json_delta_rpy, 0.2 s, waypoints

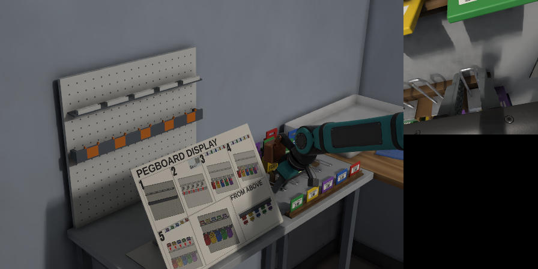R 660 -6 853, 48 8 -87, -16 99 0, 21. Camera -416 1041 1672, 75 -53 -40, -57 -82 0

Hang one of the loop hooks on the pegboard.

{"arm": {"position": {"x": -0.1, "y": -0.3, "z": 26.3}, "grip": 0.10}}
